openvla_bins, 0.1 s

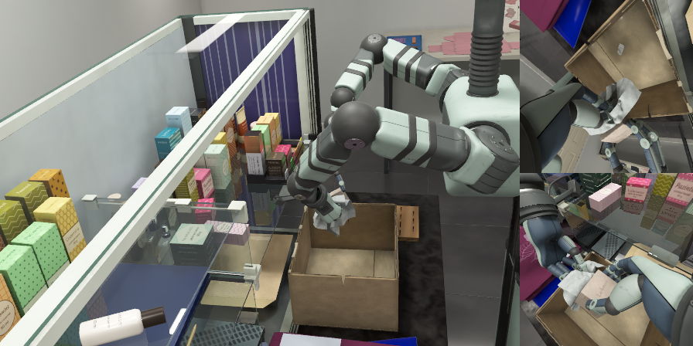R 200 58 1452, 40 87 -28, -85 47 25, 49, tips 13 8 104, 18 69 106, 3 69 105, -10 69 102. L 184 92 1422, 22 -13 97, -58 -82 2, 0, tips 7 -40 102, 18 -38 104, 3 -47 109, -10 -38 103. Base. Camera 1093, -11 -88 -46

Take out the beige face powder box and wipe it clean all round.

129 128 128 128 128 128 108 128 128 128 128 128 128 128 128 128 128 128 128 135 122 126 128 128 128 0 128 128 128 128 128 128 128 128 128 128 128 128 128 128 128
